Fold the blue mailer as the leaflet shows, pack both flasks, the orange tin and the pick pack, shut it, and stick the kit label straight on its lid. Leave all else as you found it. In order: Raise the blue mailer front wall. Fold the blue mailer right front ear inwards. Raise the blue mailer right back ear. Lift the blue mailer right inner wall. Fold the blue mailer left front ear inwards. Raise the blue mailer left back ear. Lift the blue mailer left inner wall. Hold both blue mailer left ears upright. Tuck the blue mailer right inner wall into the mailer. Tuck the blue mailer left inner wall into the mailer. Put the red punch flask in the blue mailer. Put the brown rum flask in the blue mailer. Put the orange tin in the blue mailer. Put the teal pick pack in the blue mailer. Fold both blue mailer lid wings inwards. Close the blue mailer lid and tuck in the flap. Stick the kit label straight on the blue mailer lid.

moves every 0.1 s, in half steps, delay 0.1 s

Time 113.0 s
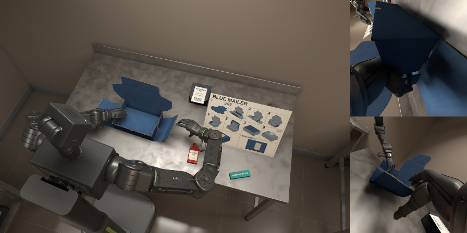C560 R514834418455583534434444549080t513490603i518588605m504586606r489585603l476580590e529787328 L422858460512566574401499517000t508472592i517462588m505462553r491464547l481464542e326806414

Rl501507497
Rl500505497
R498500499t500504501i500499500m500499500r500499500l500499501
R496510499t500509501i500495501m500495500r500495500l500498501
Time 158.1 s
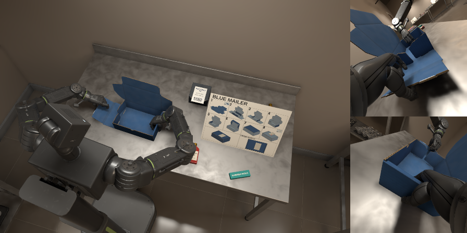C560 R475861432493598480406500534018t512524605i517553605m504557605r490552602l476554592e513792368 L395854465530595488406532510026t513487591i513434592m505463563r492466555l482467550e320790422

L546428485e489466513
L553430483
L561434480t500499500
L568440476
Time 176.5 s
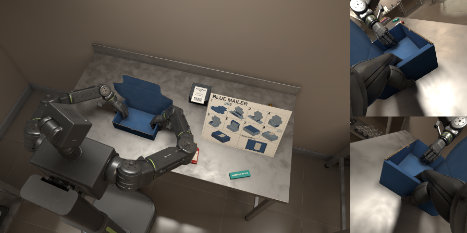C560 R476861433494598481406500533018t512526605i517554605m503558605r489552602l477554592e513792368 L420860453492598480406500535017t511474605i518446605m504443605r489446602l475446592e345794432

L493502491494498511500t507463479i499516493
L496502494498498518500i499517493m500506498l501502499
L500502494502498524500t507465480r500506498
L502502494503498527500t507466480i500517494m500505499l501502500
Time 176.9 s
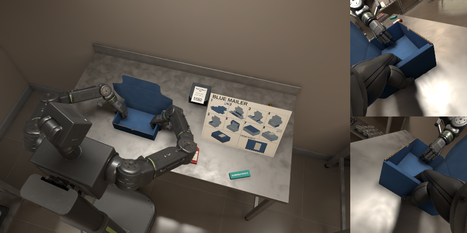C560 R475860433494598481406500533019t512525605i517554605m503558605r489552602l477554592e513792368 L418860452484597482407491535006t511468603i516450603m504449603r490449602l476448591e345792433

L504502495501498520500t506466480m500505499
Li501516494l501501500
Li500516493m500505498l501502500
Ll500501500
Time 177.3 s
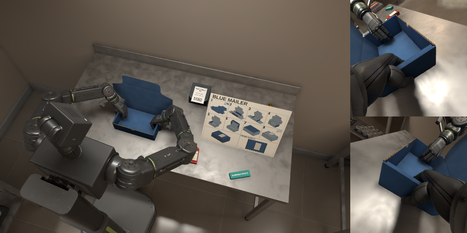C560 R475861433494598481406500533019t512524605i517554605m503558605r489552602l477554592e513792368 L418860452477596483407483534004t512467603i519451604m504450603r489450601l477450592e347791434

Li498515493
hold
hold
L499502497494500493500
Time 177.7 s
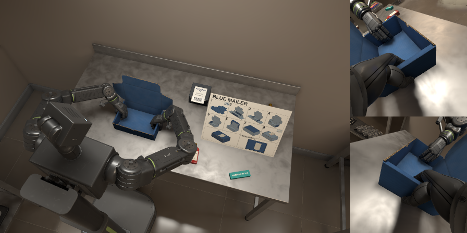C560 R476861433494598481406500533019t512524605i517554605m503558605r489552602l477554592e513792368 L418860452477596483407483534004t512467603i520451604m504450603r489450601l477450592e347791434

L497502497491500484500
L496504499487500476500e489512490
L494506498487500476500
L494512498488498481500i497513494l500499500
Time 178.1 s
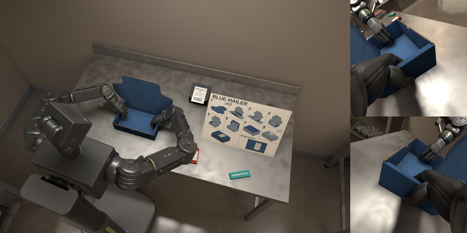C560 R476860433494598481406500533019t512524605i517554605m503558605r489552602l477554592e513792368 L419860452486597480407494536004t513468604i520452604m504452602r489452601l477450592e345792433

L494520498t505465478m500502499
L496526499r501501500
L496534499i499513494m500502499
Lt505464478r500501500l501500500
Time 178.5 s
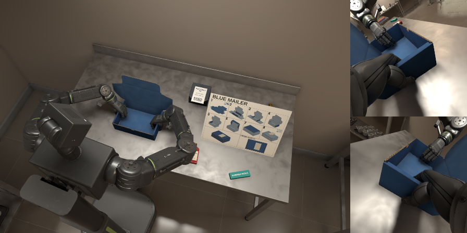C560 R475860433494598481406500533019t511524605i517554605m503558605r489552602l477554592e513792368 L419860452490598480407498536004t513469604i517453603m504452602r490452601l476449592e345793433

hold
L494532498r500501500
Lr500502500
hold
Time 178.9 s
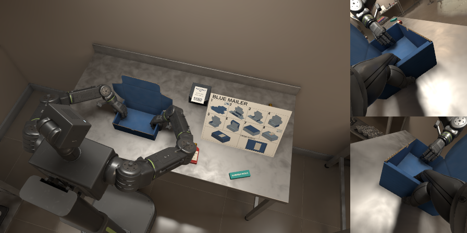C560 R475860433494598481406500533019t511524605i517554605m503558605r489552602l477554592e513792369 L419861452490598481407498537004t514469604i517453603m503452602r490453601l476450592e346793433

hold
Lr500501500
Lt503470484i500509496m500500501r500499500
Lt502478490i500505498m500498501r500498501
L495534496t501483494i500502500m500496502
Lt500487495i500499500m500496501
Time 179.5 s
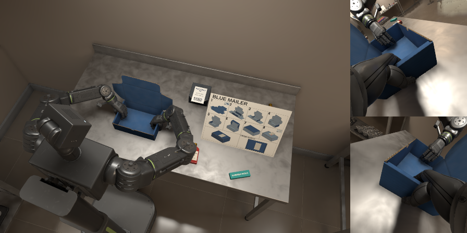C560 R476860433494598481406500533019t511524605i517554605m503558605r489552602l477554592e513792369 L419861452491598482407498536006t515470604i517453603m503450603r490452602l477450592e346793433

L493534495t499489496i500498500m500496501
L491534497t499490497i500497501r500499500l500499500
Lt499491498m500498501
Lt499492498i500498501
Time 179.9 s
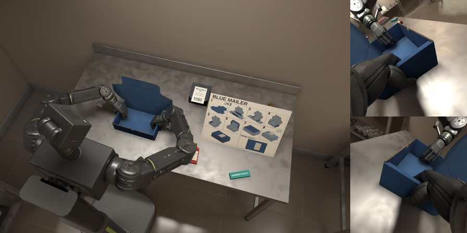C560 R476860433494598481406500533019t511525605i517554605m503558605r489552602l477554592e513792369 L420861452492598482407499536012t515472605i517450604m503446604r490451602l476449592e345794432

hold
Lt499492498i500498500m500498500
Lt499493498
hold
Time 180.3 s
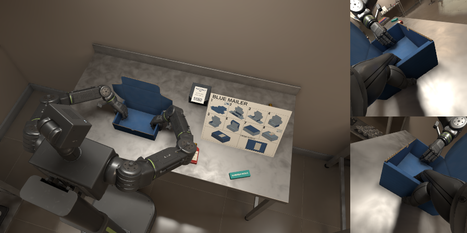C560 R476860433494598481406500533019t511525605i517554605m503558605r489552602l477554592e513792369 L420861452492598482407499536014t514473605i517448605m503446604r490451602l476449592e345794432

Lm500499501
Rt502505499 Lt499494499
Rt502501499i500502500m500501500r500503500l500503500 Lt498499499i500497500m500497501r500495501l501496500
Rt502496499i500505500m500502500r500507500l500507500 Lt498505500i500494501m500495501r500490501l501491500
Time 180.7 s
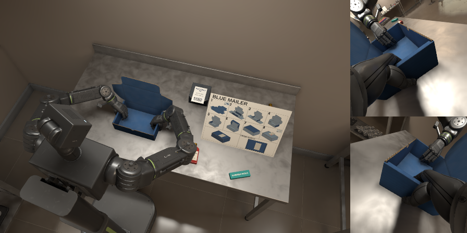C560 R476860433494598481406500533019t511525605i517555605m503559605r489553602l477554592e513792369 L420861452492598482407499536015t514474605i517447605m504446604r490451601l476448592e345794432

Rt502494499i500506500r500508500l500508500 Lt498508499i500493501m500494501l501491500
Rt501494500 Lt499508499m500493501r500492501l501493500
Lt500505500m500493502r499491501
Lt500502500m500493502r499489501
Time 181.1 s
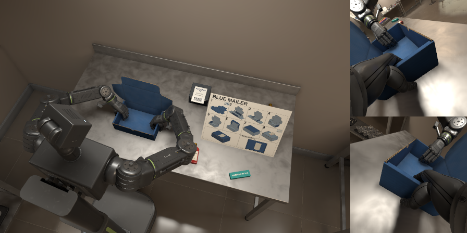C560 R475860433493598481406500533029t513518604i517560605m503560605r489560602l476562592e513792369 L420861452493598482406500535028t513482604i517440606m504442604r490444601l477438592e345794432

Lr499489501l500499500
R499498502 L488526498t500499500m499493502r499491501
R499486502 L487512500m499493502r500493501
R500470500502502501500 L487494502489496502500r500494501
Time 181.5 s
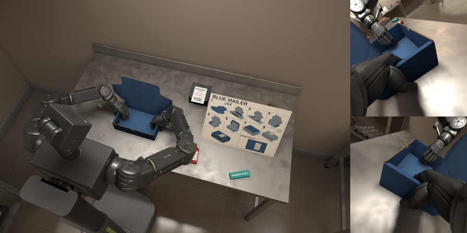C560 R476860433493598481406500533030t512518604i517561605m503560605r489561602l476562592e513792368 L420861452492598481406500535030t513482604i517440606m503440604r489437601l476438592e345794432

R503452499503502499500 L485470505491496501500m500494503
R503438497505502498500 L487446506494496498500r500498501
R502426494510502497500 L493422506501496496500m500501500r500504500
R500418494515502495500 L496410505508498495500m500504499r500506500
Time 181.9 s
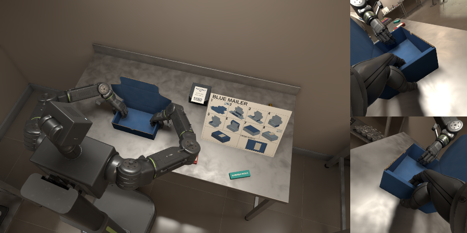C560 R476851433495599484406500534030t513518604i517561605m503560605r489561602l476562592e518788365 L418854454493598479406501534032t513482604i517440606m503435607r489434603l477437592e341791433

R501414498519500494500 L500404506515498493500m500504498e464454510
R501416503522500493500 L502408507520500492500
R501430504519500494500 L502422507520500492500
R499448502515500495500e517472489 L501440504515500493500m500501500
